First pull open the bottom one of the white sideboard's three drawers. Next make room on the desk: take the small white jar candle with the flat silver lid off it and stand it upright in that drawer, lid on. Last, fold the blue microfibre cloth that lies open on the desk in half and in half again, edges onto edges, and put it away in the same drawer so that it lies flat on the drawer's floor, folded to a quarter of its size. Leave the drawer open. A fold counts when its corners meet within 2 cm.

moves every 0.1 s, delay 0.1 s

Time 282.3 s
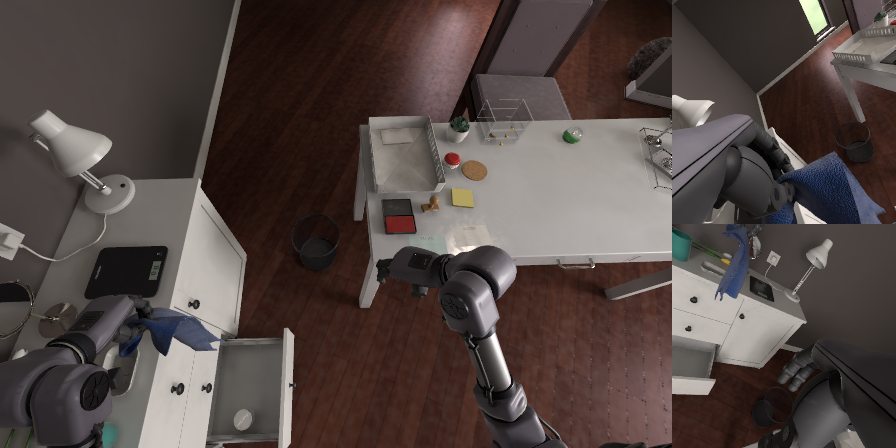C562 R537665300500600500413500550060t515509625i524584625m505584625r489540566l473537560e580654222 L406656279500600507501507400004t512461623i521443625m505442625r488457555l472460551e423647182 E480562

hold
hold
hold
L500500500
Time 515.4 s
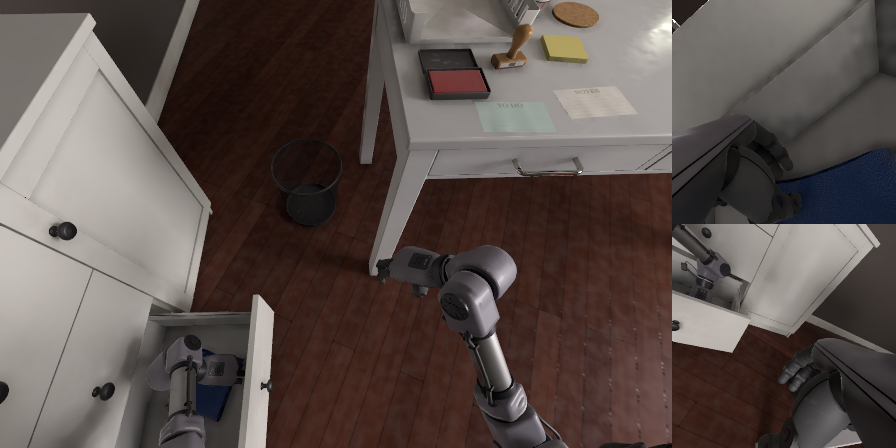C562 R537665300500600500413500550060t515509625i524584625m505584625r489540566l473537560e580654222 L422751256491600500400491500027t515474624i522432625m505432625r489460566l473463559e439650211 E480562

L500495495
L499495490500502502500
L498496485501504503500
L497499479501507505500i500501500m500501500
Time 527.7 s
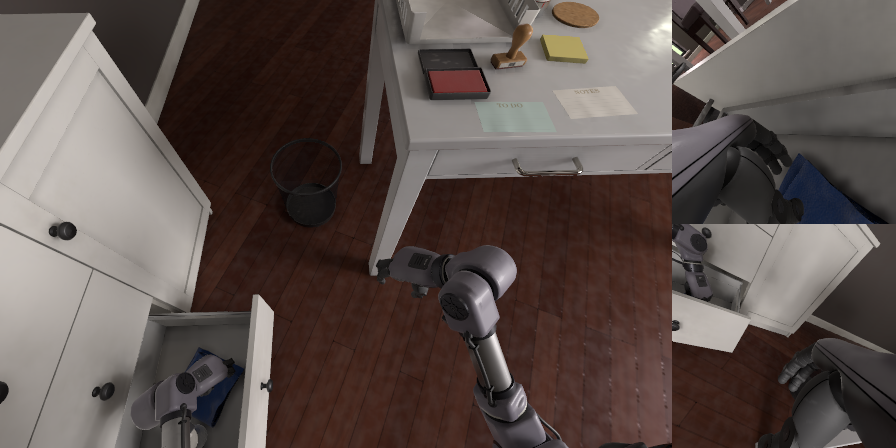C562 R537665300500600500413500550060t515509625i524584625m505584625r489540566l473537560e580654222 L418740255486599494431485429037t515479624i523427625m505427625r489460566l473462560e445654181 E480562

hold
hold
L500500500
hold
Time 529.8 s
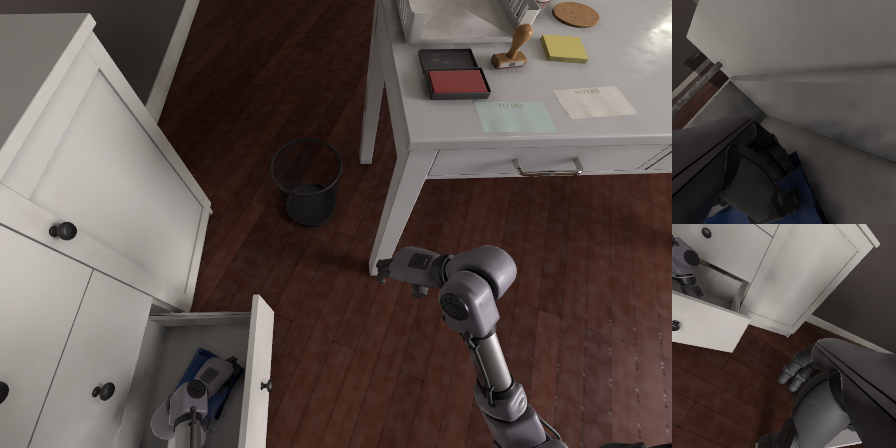C562 R537665300500600500413500550060t515509625i524584625m505584625r489540566l473537560e580654222 L421753255497600495457494410021t515470624i522434625m505434625r489460565l473462559e446654185 E480562

L499500498t500493498i500503499m500502499r500499499l500500499
L499500497t501488497i500505499m500505498r500500497l500500497
L499500497501500500500t501488497i500505499r500500497
L499500497i500504499m500504499r500500497l500500498
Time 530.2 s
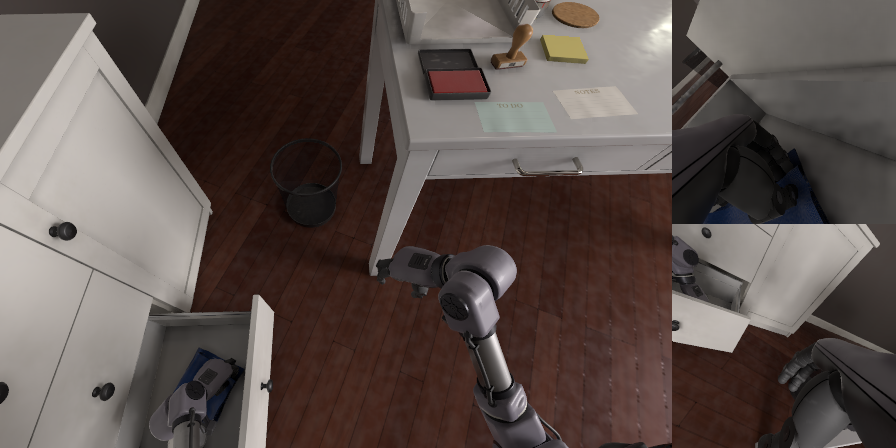C562 R537665300500600500413500550060t515509625i524584625m505584625r489540566l473537560e580654222 L421753255497600495457494410012t516464622i522438624m505437624r489460565l473462558e445654184 E480562

L499499498501500499500t500495499i500503499m500503499r500500497l500500498
L499499498502500499500t500496499i500503499r500500497l500500498
L499499498m500502500r500500497l500500498
L499500498502500500500t500496499i500504499m500502500r500499497l500499498
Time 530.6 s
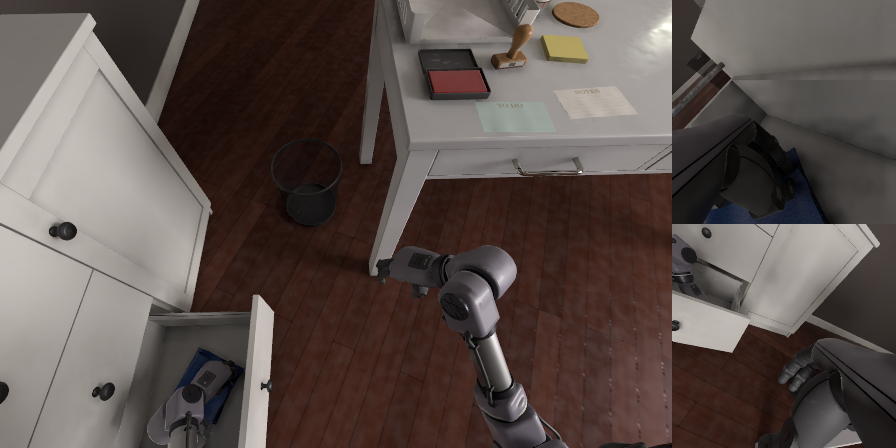C562 R537665300500600500413500550060t515509625i524584625m505584625r489540566l473537560e580654222 L420753254498600497457496410002t516458621i522441624m505441623r489460560l473462555e445654183 E480562

L499500499l500499498
L499500499501500499500t500495498m500503499r500499498l500499498
L499499499501500499500i500505499r500499498l500499498
hold
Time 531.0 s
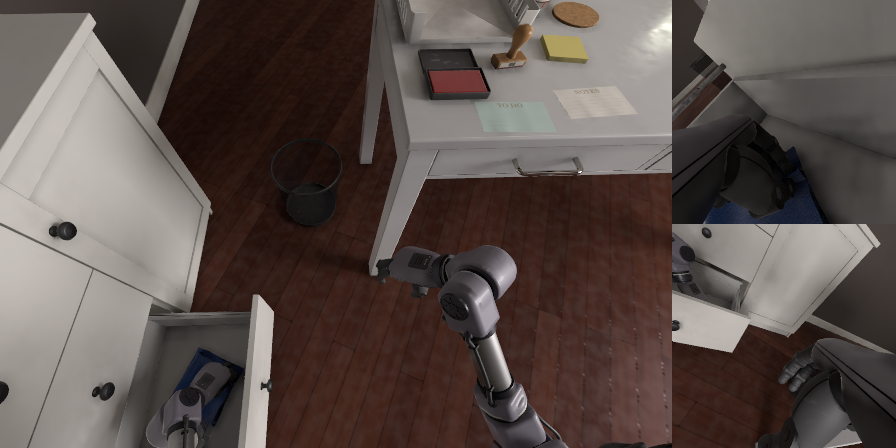C562 R537665300500600500413500550060t515509625i524584625m505584625r489540566l473537560e580654222 L420753253498600499457498410001t516458621i522441624m505442623r488459557l473461552e444654181 E480562

L500498500501500499500r500499499l500499499
L501497500502500499500r500498499
L501495501503500499500
L501495501503500499500
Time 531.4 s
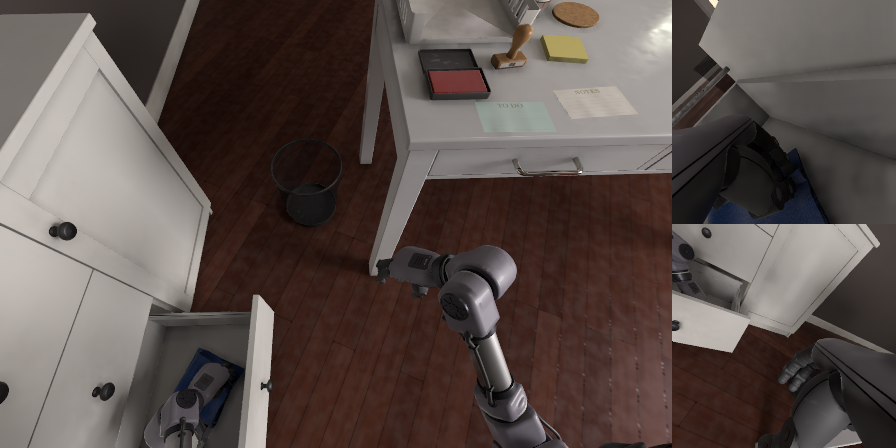C562 R537665300500600500413500550060t515509625i524584625m505584625r489540566l473537560e580654222 L420752253499600501457501410001t516458621i521442624m505442623r488457555l472460551e443654180 E480562

L500496502502500499500
L500497504501500499500
L500498505
L501499505
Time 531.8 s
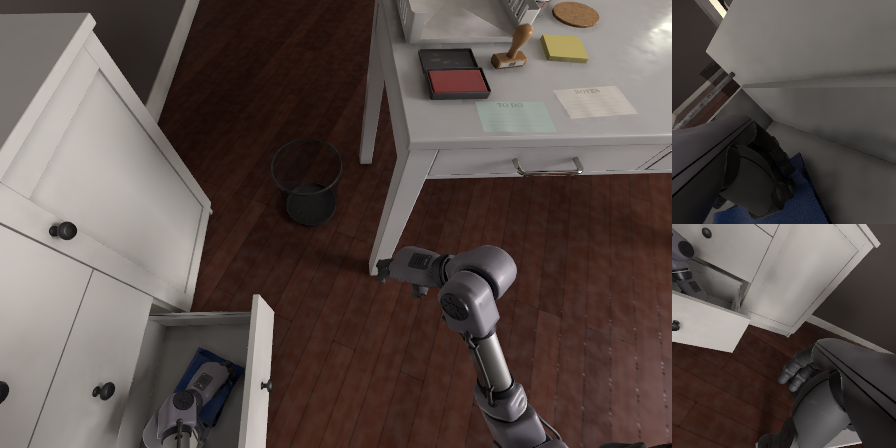C562 R537665300500600500413500550060t515509625i524584625m505584625r489540566l473537560e580654222 L420750255501600504457503410001t516458621i521441624m505442623r488457555l472460551e443653179 E480562

L501500503
L501500502
hold
hold
hold
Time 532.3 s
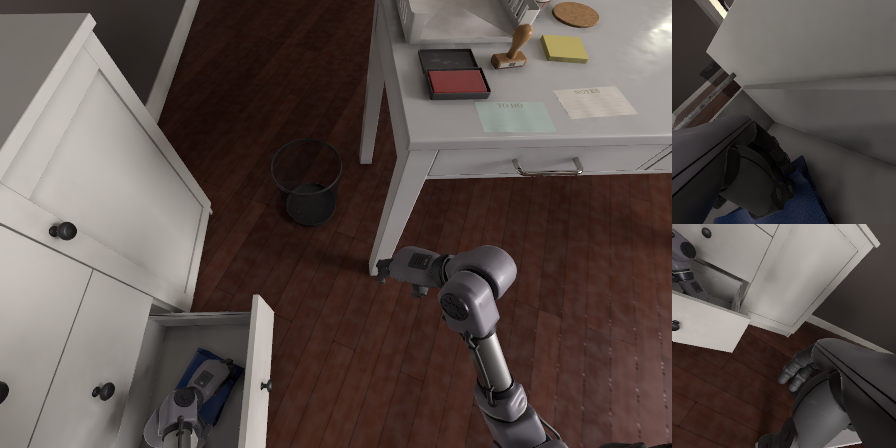C562 R537665300500600500413500550060t515509625i524584625m505584625r489540566l473537560e580654222 L421750256501600503457503410001t516458621i521441624m505442623r488457555l472460551e443653180 E480562

L500501500501500500500
L501501501
L501502501501500499500
L500502502501500499500
L500502502502500499500
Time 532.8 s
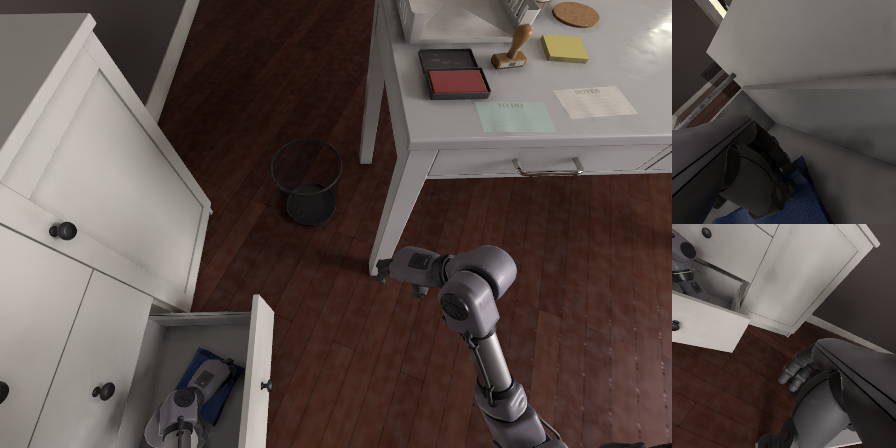C562 R537665300500600500413500550060t515509625i524584625m505584625r489540566l473537560e580654222 L421750256501600505457505410001t516458621i521441624m505442623r488457555l472460551e443653181 E480562

L500502502
hold
L500501501501500500500
hold
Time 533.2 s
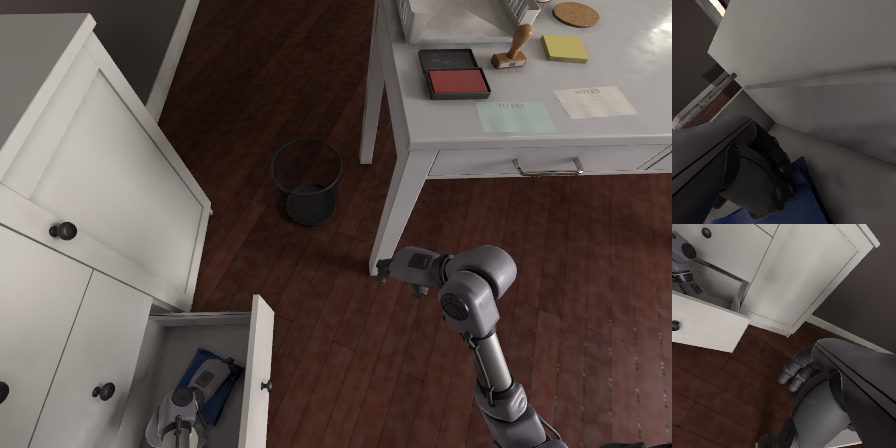C562 R537665300500600500413500550060t515509625i524584625m505584625r489540566l473537560e580654222 L421751257502600506457507410001t516458621i521441624m505442623r488457555l472460551e442653182 E480562

hold
hold
L501500500501500499500t502487495i499509497m500506498r500501501
L501500501502500498500t502482492i499511496m500508496
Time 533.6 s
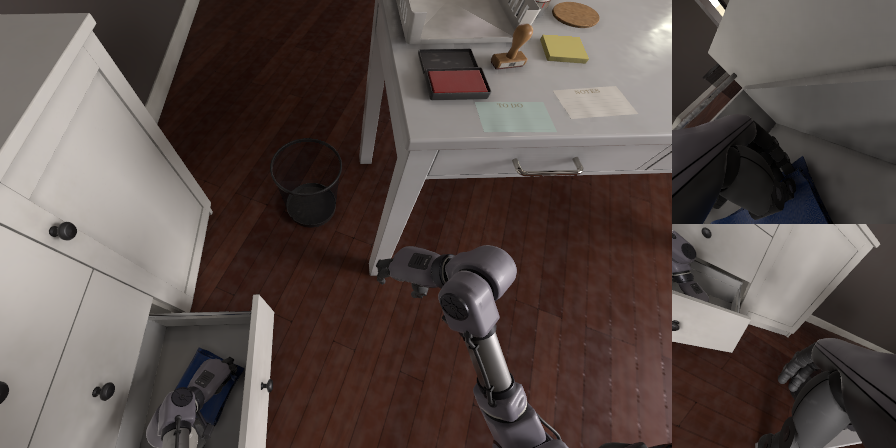C562 R537665300500600500413500550060t515509625i524584625m505584625r489540566l473537560e580654222 L421751257502600507457507410001t516458621i521442624m505442623r488457555l472460551e442653182 E480562

L501500501504500498500t502487495i499508497m500505498
L501500501506500497500t501490497i499507498m500504499
L501500501507500497500t501495499i500505499m500501500r500501502l500501502
L501500502508500497500t500504501i500501500m500498501r500502506l500501504
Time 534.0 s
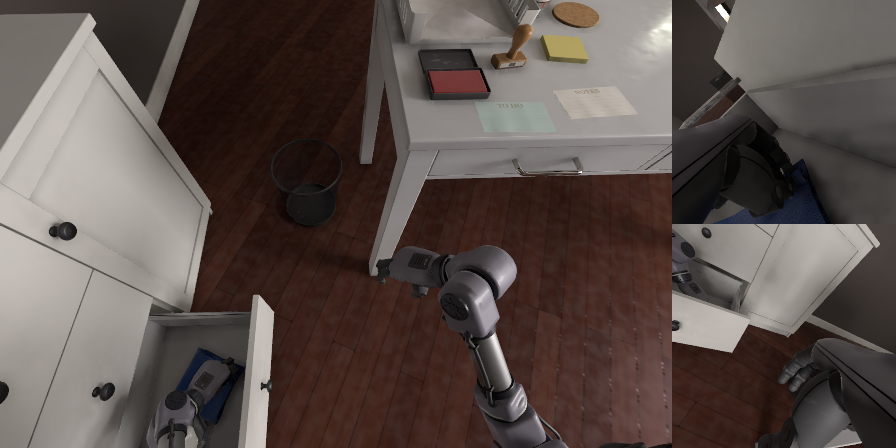C562 R537665300500600500413500550060t515509625i524584625m505584625r489540566l473537560e580654222 L422751258506599514457515411000t516457622i522441625m505443623r488458556l472460551e440653181 E480562

L501499503507500497500t499513502i501494500m500492501r500502508l501503506
L500499503505500497500t499510502i500498500m500497501r500502507l500502507
L501499503t499510502i500495501m500495501r500500504
L501499503502500499500t500504501m500498501r500500502
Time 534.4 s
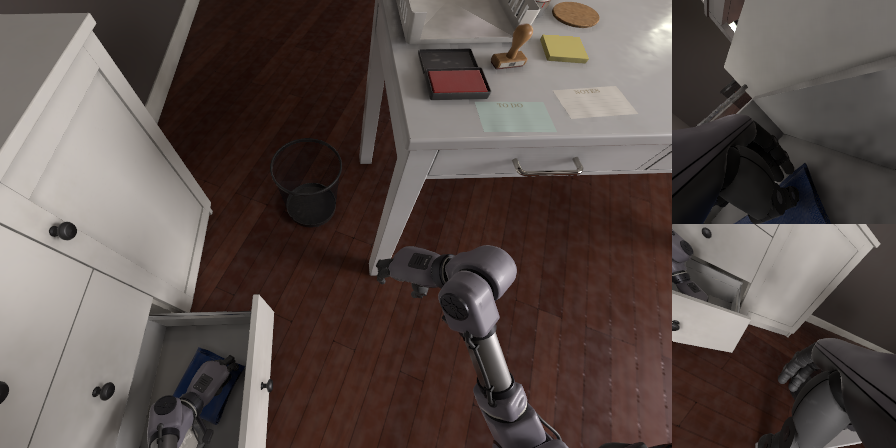C562 R537665300500600500413500550060t515509625i524584625m505584625r489540566l473537560e580654222 L422751259509597522458524412014t515468624i522438625m505438625r489460565l473463558e437652182 E480562

L502499503t500505500i500495500m500495500
L502499502501500499500t501500500i500499500m500499500
L502499502t500503500i500497500m500497500
L501498503t500506500i501495500m500495500
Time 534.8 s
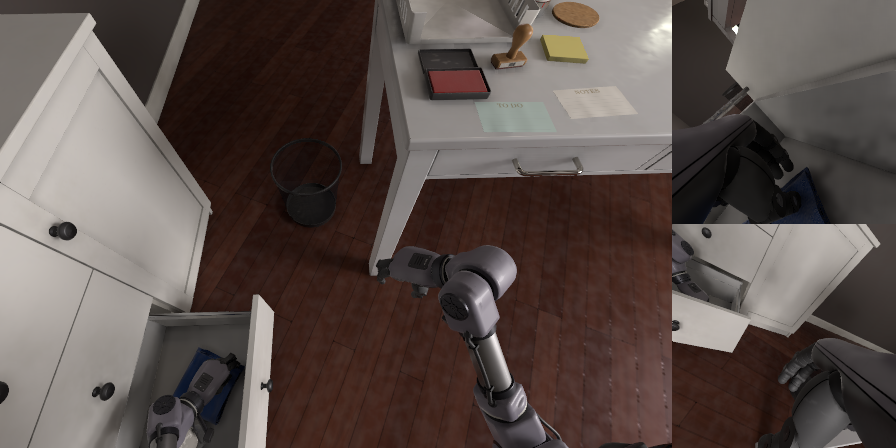C562 R537665300500600500413500550060t515509625i524584625m505584625r489540566l473537560e580654222 L423751260510597524458526413022t515472624i522434626m505434625r489460566l473463560e437652183 E480562

L501495502499501501500t500508500i501493500m500493500
L501491502496502503500
L500486500492503506500
L498482498489505509500
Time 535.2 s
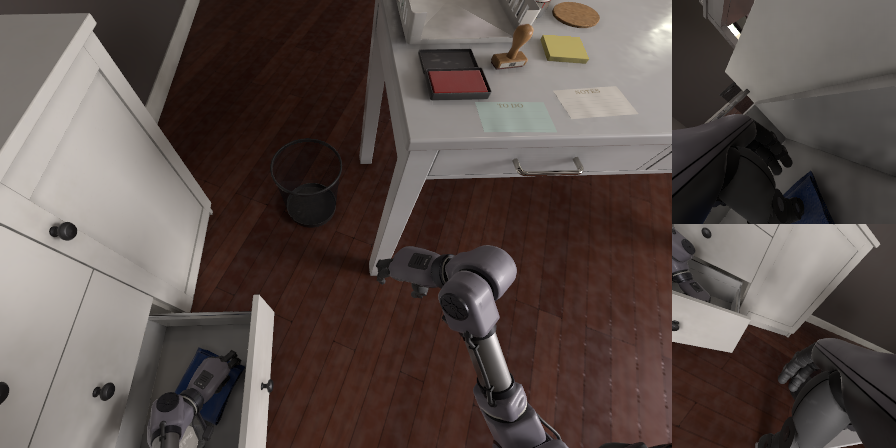C562 R537665300500600500413500550060t515509625i524584625m505584625r489540566l473537560e580654222 L423748261508598520456521413036t515479625i523428626m505428625r489460566l473463560e439653181 E480562

L495482496489507510500
L492484495488509510500
L489486495488510510500
L489488495489510510500
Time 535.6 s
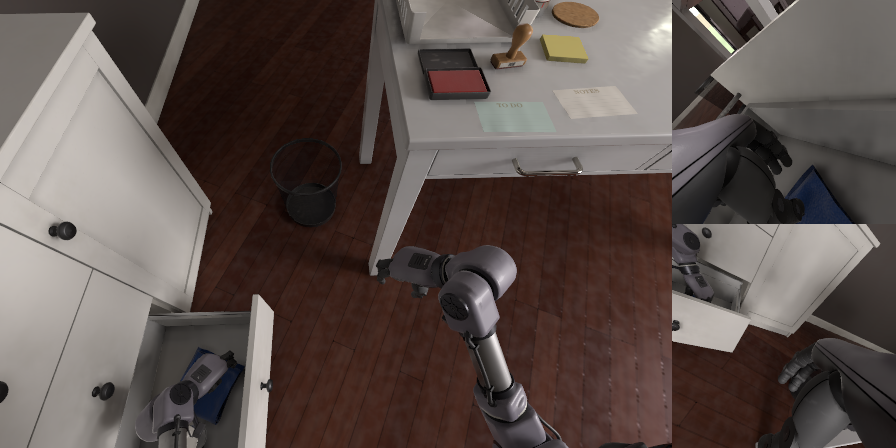C562 R537665300500600500413500550060t515509625i524584625m505584625r489540566l473537560e580654222 L421742259497600506447503415037t515480625i523427626m505427625r489460566l473463560e443653178 E480562

L492491495492508507500
L496494496495505505500
L498497498
L499499499499501501500
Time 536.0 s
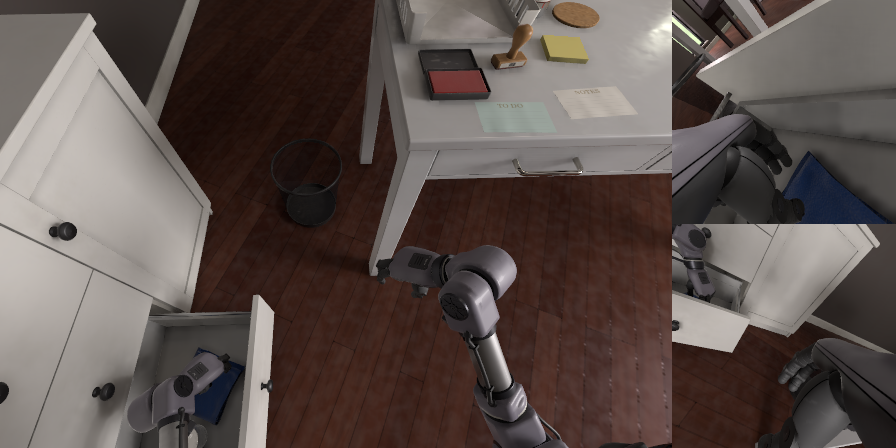C562 R537665300500600500413500550060t515509625i524584625m505584625r489540566l473537560e580654222 L417737256486599495438487423037t515480625i523427626m505427625r489460566l473463560e444654179 E480562

hold
hold
L501493500499500500500t500501500i500499500m500499500
L501484499498499500500
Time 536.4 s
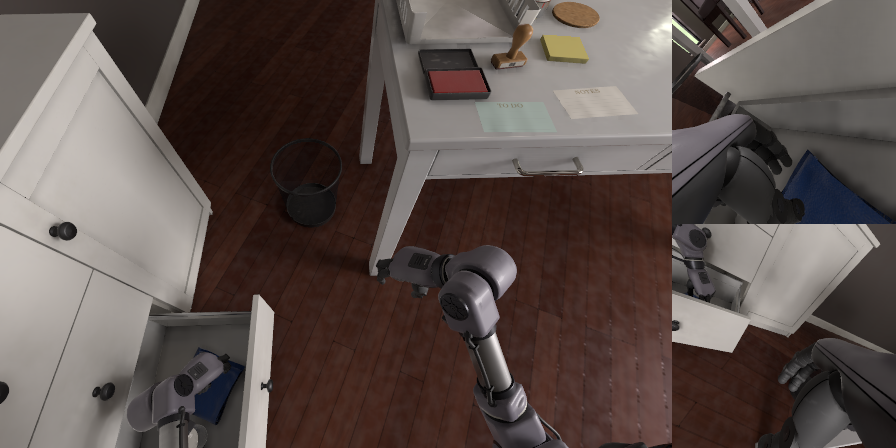C562 R537665300500600500413500550060t515509625i524584625m505584625r489540566l473537560e580654222 L417737256486599494438486423037t515480625i523427626m505427625r489460566l473463560e445654180 E480562

L502470498498498501500t500502500i500497500m500497500
L501459496497497501500t500501500i500499500m500499500
L502454491496497501500t500504500i500496500m500496500
L501452487496497501500t500501500i500499500m500499500
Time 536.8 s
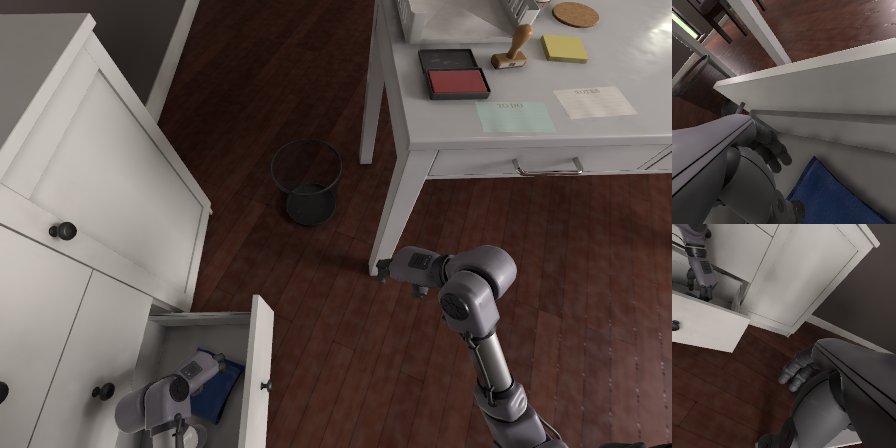C562 R537665300500600500413500550060t515509625i524584625m505584625r489540566l473537560e580653222 L417726255485598491440484422041t515481624i523425626m505425625r489460566l473463560e445653175 E480562

L501453481496497501500t500504500i500496500m500496500
L501455475496497500500t500501500i500499500m500499500
L499461468497498500500t500504500i500496500m500496500
L496466463498498500500t500501500i500499500m500499500
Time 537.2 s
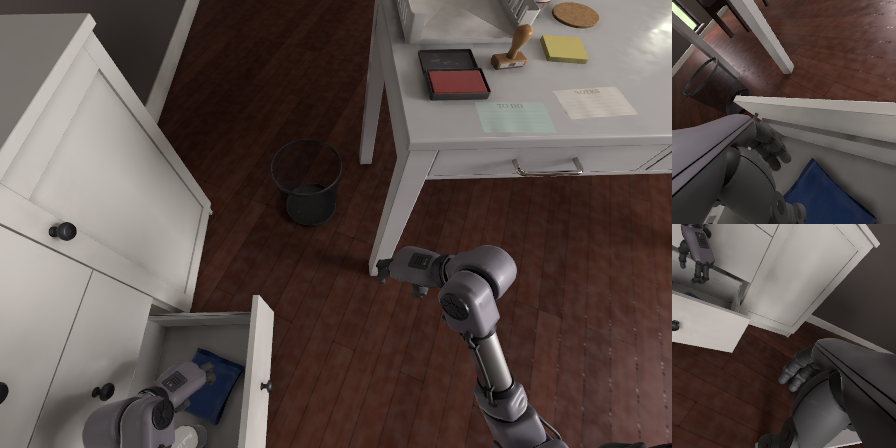C562 R537665300500600500413500550060t515509625i524584625m505584625r489540566l473537560e580654222 L418707248484598486443479420047t515484625i523422626m505422625r489460566l473463560e442650164 E480562

L495471461t500504500i500497500m500497500
L495475462498499500500m500498500
L496481469
L498488480
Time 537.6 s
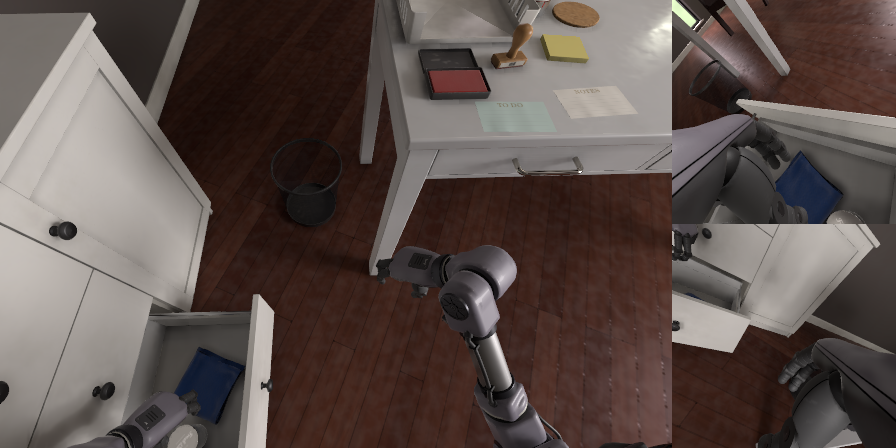C562 R537665300500600500413500550060t515509625i524584625m505584625r489540566l473537560e580653222 L416693231483597483445476420054t515488625i524419626m505419625r489460566l473463560e426636144 E480562

L500494491
hold
hold
hold
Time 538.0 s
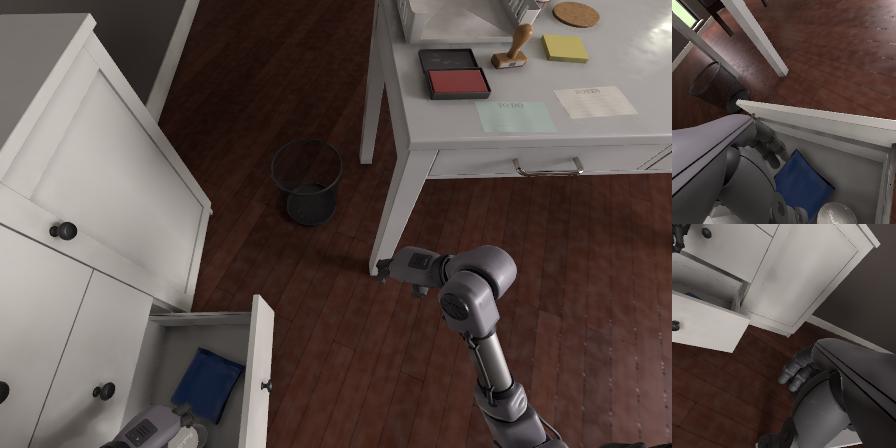C562 R537665300500600500413500550060t515509625i524584625m505584625r489540566l473537560e580653222 L416690227483597482445476420054t515488625i524419626m505418625r489460566l473463560e417626138 E480562

hold
hold
hold
hold
